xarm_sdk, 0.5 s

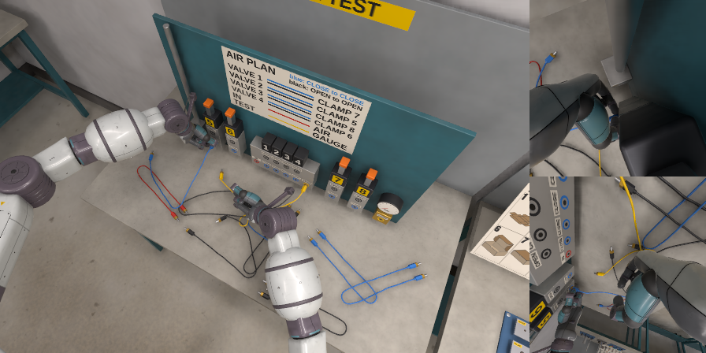R 830 14 929, 21 98 -3, 0 -3 -100, 9, tips 24 37 133, 26 79 136, 9 54 93. L 977 198 871, 26 -68 -69, 1 -71 70, 0, tips 22 -45 134, 27 -70 136, 9 -55 79. Base. Camera 468 -347 1949, 40 25 -88, 49 -87 -3
right.set_servo_cartesian([829.6, 13.7, 928.9, -91.7, -0.3, -11.9])
right.set_gripper_position(63)
right.move_thumb(23.6, 37.2, 133.1)
right.move_index(26.4, 78.6, 135.5)
right.move_middle(8.5, 54.2, 92.9)
left.set_servo_cartesian([977.1, 198.4, 870.8, 134.5, -10.2, 10.9])
left.set_gripper_position(0)
left.move_thumb(21.7, -44.7, 133.6)
left.move_index(27.3, -69.7, 136.2)
left.move_middle(9.0, -55.4, 78.5)
base.move(0.0, 0.0, 0.0)

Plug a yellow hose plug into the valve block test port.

right.set_servo_cartesian([830.8, 13.8, 927.2, -91.7, -0.2, -11.9])
right.set_gripper_position(67)
right.move_thumb(23.8, 36.5, 133.1)
right.move_index(26.4, 78.5, 135.6)
right.move_middle(8.5, 54.2, 93.0)
left.set_servo_cartesian([985.5, 198.4, 870.3, 134.5, -10.4, 11.0])
left.move_thumb(27.3, -63.6, 123.4)
left.move_index(31.2, -50.2, 123.7)
left.move_middle(9.0, -55.4, 78.4)
base.move(0.1, 0.0, 0.0)
